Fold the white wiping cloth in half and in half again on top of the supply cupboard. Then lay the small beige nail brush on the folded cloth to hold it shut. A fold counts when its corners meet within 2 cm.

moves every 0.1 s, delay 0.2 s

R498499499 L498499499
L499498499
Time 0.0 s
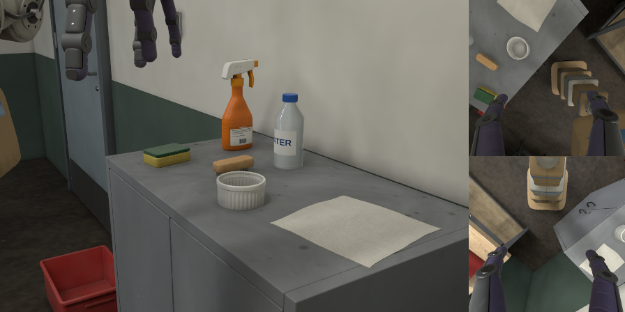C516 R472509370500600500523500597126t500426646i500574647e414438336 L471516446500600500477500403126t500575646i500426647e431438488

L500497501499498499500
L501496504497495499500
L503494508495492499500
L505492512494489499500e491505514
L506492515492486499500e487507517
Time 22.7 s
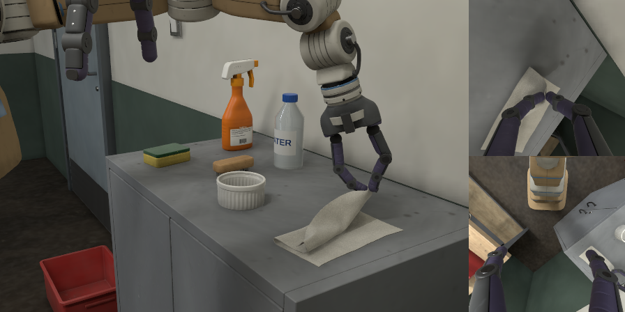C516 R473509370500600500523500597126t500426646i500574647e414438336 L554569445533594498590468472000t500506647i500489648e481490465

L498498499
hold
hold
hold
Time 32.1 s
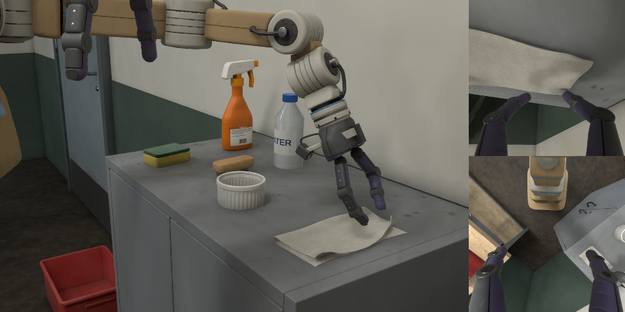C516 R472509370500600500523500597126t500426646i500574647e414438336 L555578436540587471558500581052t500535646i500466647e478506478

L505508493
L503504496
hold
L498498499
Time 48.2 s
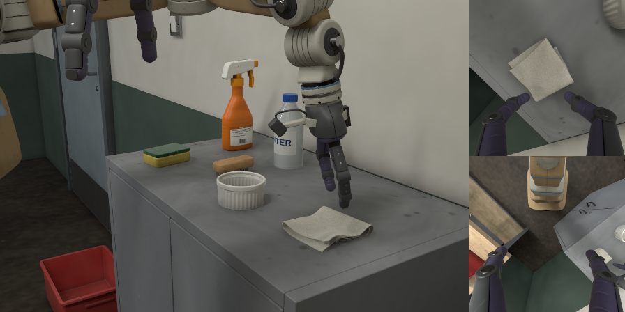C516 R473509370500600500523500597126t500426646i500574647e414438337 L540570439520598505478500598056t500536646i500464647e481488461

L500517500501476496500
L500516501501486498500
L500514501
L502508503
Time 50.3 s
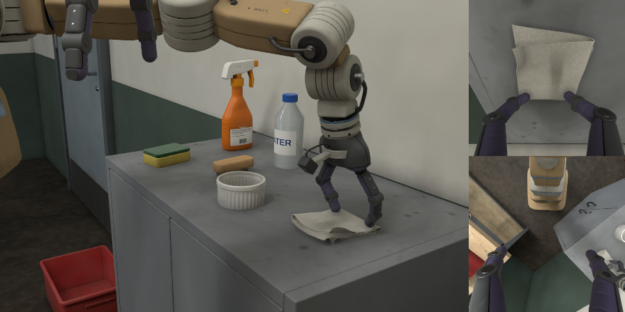C516 R473509370500600500523500597126t500426646i500574647e414438337 L549580445521597515441500581056t500536646i500464647e482501444

hold
hold
L495498501
hold
L495498500
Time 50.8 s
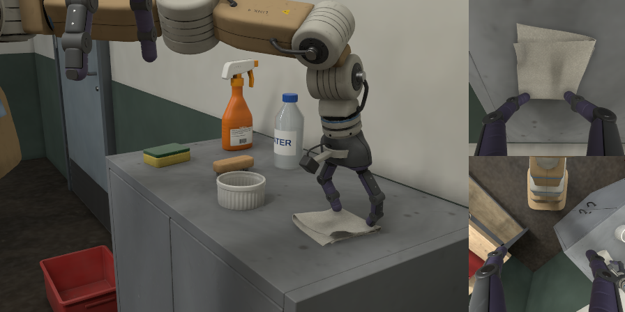C516 R473509370500600500523500597126t500426646i500574647e414438337 L548580445521597515441500581056t500536646i500464647e482500444

hold
hold
L495485500
L492474498500501501500
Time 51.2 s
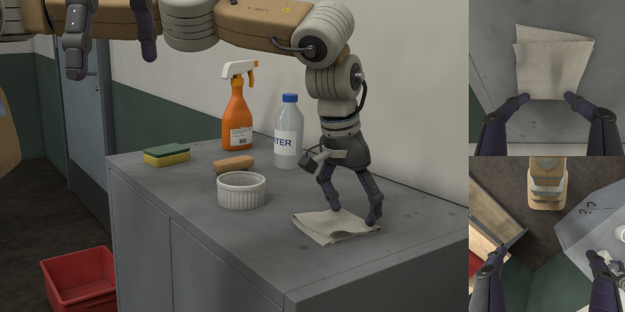C516 R472509370500600500523500597126t500426646i500574647e414438337 L548580445521597515441500581056t500536646i500464647e482500445

L481478490499502502500e501478519
L470487482498502503500e499476524
L465494479497503504500e498481520
L464498477497503505500e498488511
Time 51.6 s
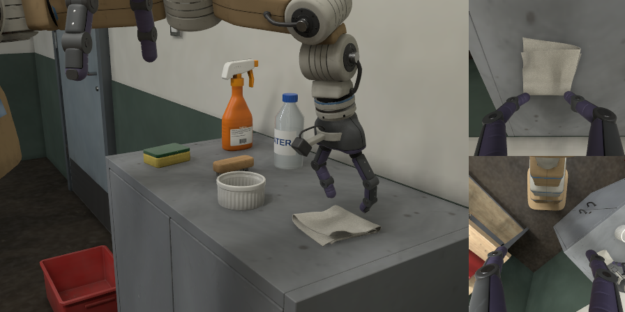C516 R472509370500600500523500597126t500426646i500574647e414438336 L542572441519597514443500582056t500536646i500464647e482490454

L465500477497503505500e498491507
L470501480498503504500e498491502
L474501484498503504500
L480500488
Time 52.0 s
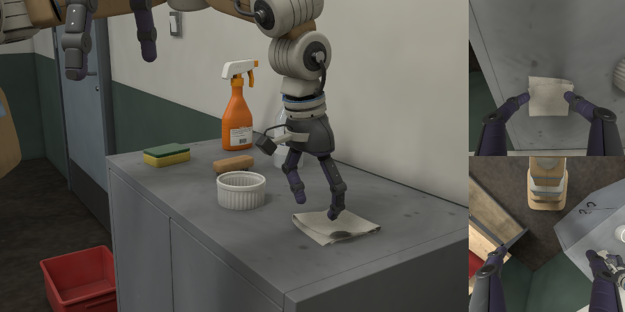C516 R472509370500600500523500597126t500426646i500574647e414439336 L527573430514599509447500585056t500536646i500464647e481485459

L489499493499501502500
hold
hold
hold
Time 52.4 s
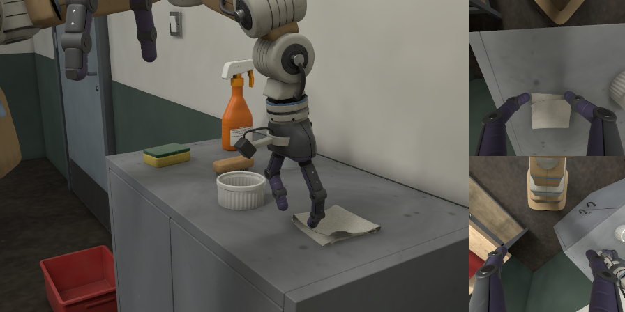C516 R472509370500600500523500597126t500426646i500574647e414439337 L523573428512599508448500586056t500536646i500464647e481484459

hold
L499498499
L500499498
hold
hold
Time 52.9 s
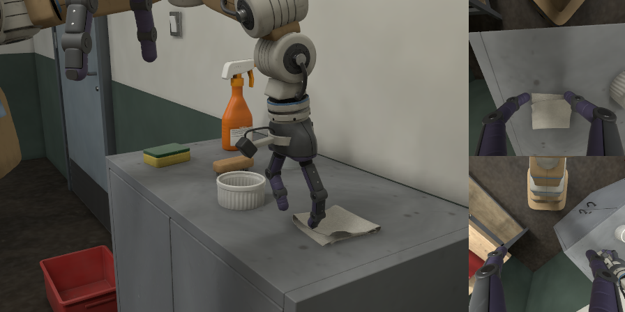C516 R472509370500600500523500597126t500426646i500574647e414439337 L523573428511599508449499586056t500536646i500464647e481484459

hold
L498505504500498500500
L498512508
L498515508500498499500
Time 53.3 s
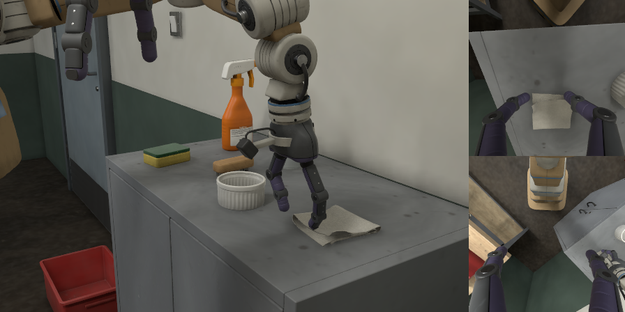C516 R472509370500600500523500597126t500426646i500574647e414439337 L523574429511599508447499585056t500536646i500464647e481485459

L498514507500498499500
L498512504
L499509501
L501504501
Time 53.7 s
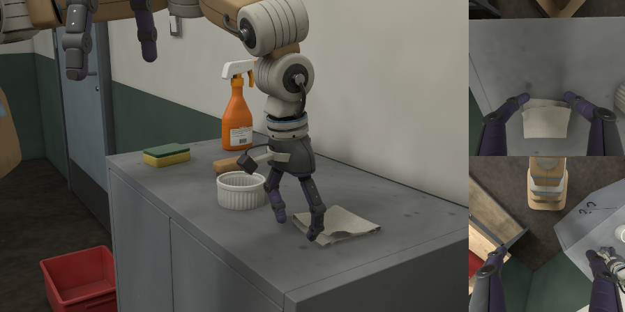C516 R473509370500600500523500597126t500426646i500574647e414439337 L523581432511599508445500584056t500536646i500464647e481489461

L503500503
L505500504
L505500504
L505500505
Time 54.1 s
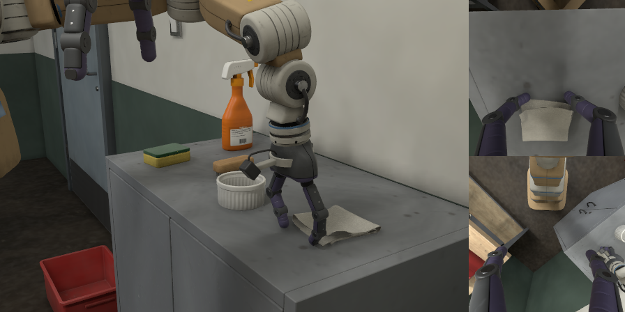C516 R472509370500600500523500597126t500426646i500574647e414439337 L525582432512599507446500584055t500536646i500465646e481490461

L504500504
L502500503
L500500501
Li500498501
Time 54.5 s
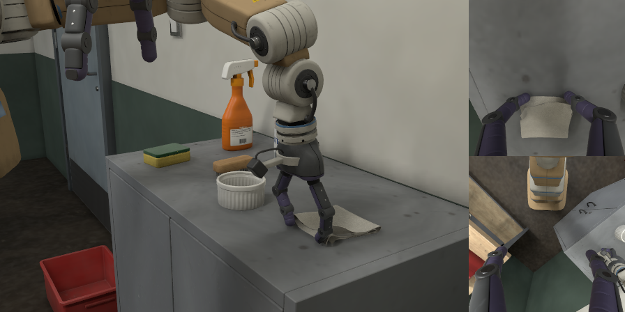C516 R472509370500600500523500597126t500426646i500574647e414439337 L527582434512599507446500584055t500536646i500465646e482491461

hold
L499498500t500494500i500505500
L499490500t500488500i500512500
L499482499t500488500i500512500
L502479495500499500500t500489500i500512500
L506481491499499501500t500498499i500504499
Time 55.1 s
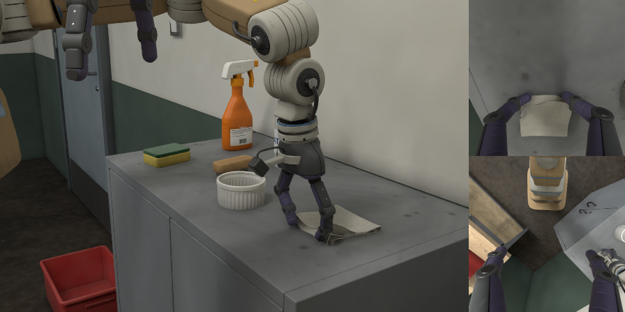C516 R473509370500600500523500597126t500426646i500574647e414439337 L528580434512599507446500584040t500528646i500471646e481489461

L510487488499500502500t500494499i500509498
L513492486t500499500i500501500
L513495487500500501500t500496499i500505499
L510496489499500501500t500502501i500498501
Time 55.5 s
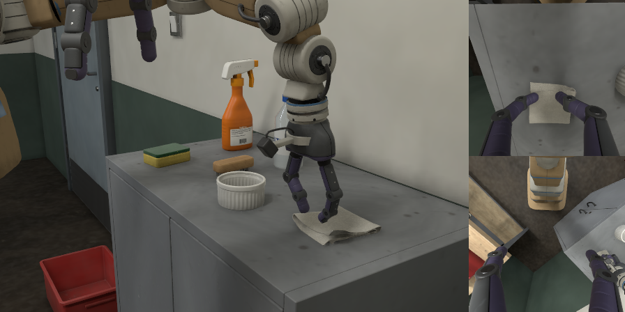C516 R472509370500600500523500597126t500426646i500574647e414439337 L532574431510599506445500584022t500520645i500481645e481488452

L504497493t500498500i500503500
L499498498t500502501i500498501
Lt500498499i500504499
Lt500501501i500499501
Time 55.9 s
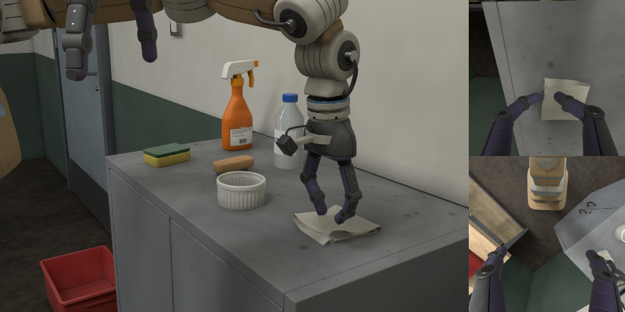C516 R473509370500600500523500597126t500426646i500574647e414439337 L536573427508600505445500584020t500519645i500482646e481489445

hold
hold
Li500499500
hold
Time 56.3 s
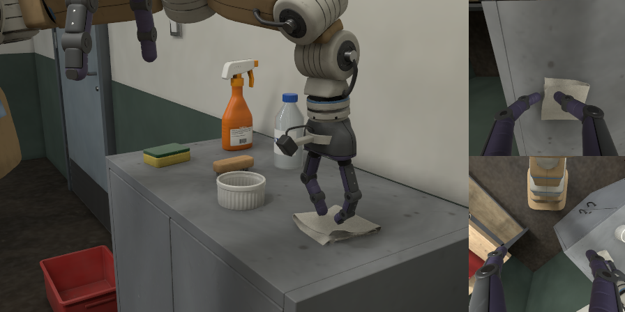C516 R472509370500600500523500597126t500426646i500574647e414439337 L536573427509599505445500584021t500520646i500482647e481489445

hold
L498506500
L500514500
L501515500
L500511500
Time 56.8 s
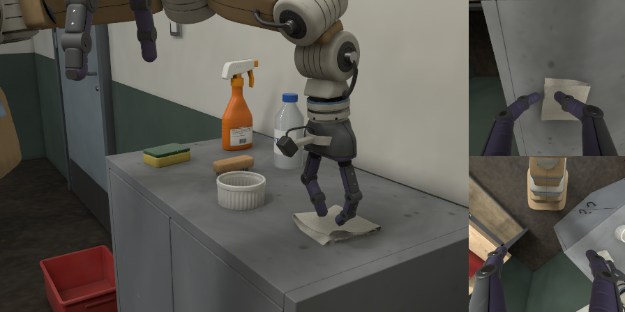C516 R472509370500600500523500597126t500426646i500574647e414439337 L536576427508599505445500584022t500520646i500481647e481492443

L499505500
hold
hold
Lt500494500i500505500
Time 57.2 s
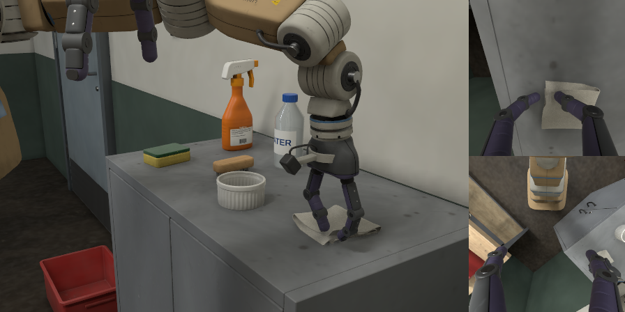C516 R472509370500600500523500597126t500426646i500574647e414439337 L537580427508599505445500584022t500520646i500481647e481495442

hold
Lt500494500i500505500
Lt500494500i500505500
Lt500494500i500505500
Lt500494500i500505500
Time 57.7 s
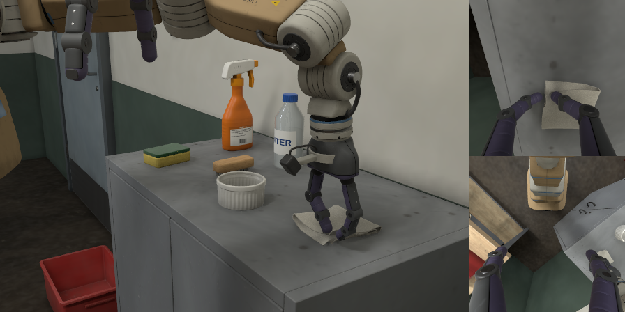C516 R473509370500600500523500597126t500426646i500574647e414439337 L537580427509599505445500584010t500513646i500486647e481495442

Lt500494500i500505500
Lt500494500i500505500
Lt500494499i500506500
Li500507499
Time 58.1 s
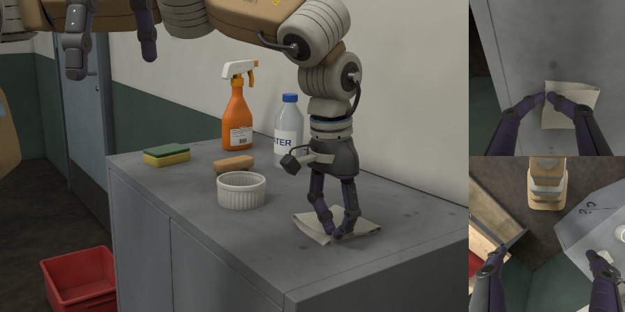C516 R472509370500600500523500597126t500426646i500574647e414439337 L537580427509599505445500584000t500507647i500491647e481495442

Li500506497
Lt500490496i500511495
Lt500487494i500516492
Li500516493
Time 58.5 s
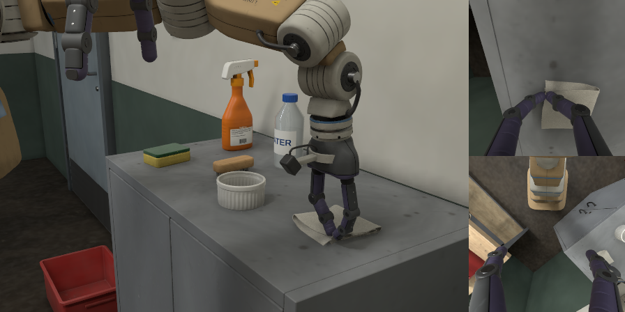C516 R472509370500600500523500597126t500426646i500574647e414439337 L537580427509599505445500584000t500505648i500491648e481495442

hold
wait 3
L496497500
L495495499
L493494499
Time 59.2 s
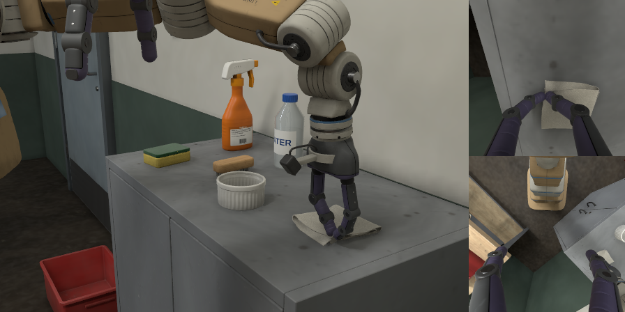C516 R472509370500600500523500597126t500426646i500574647e414439337 L537580427509599505445500584000t500505647i500490648e481495442

L492496499
L492498498
L492498497
hold
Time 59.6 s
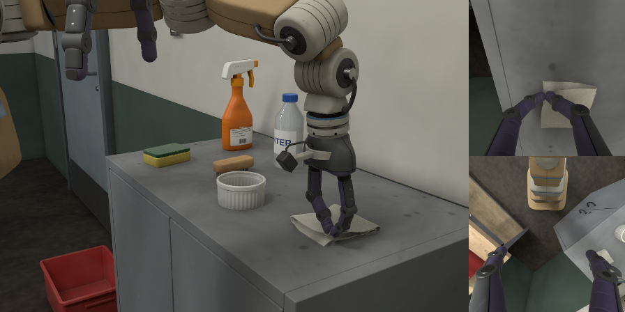C516 R472509370500600500523500597126t500426646i500574647e414439337 L535578427509599505445500584000t500505647i500490648e482493445

hold
L497499500
hold
L498498500
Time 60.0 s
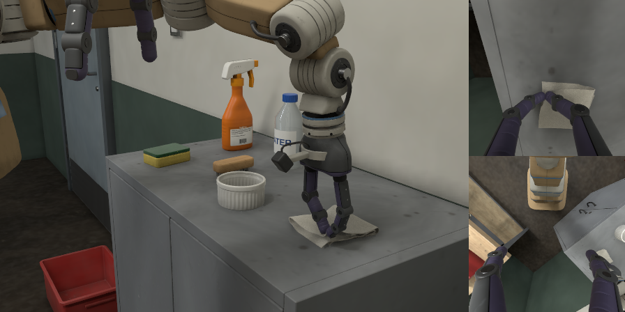C516 R472509370500600500523500597126t500426646i500574647e414439337 L534578426509599505445500584000t500505647i500490648e482492446

L499492501
L499487502
L500485502
L502486502
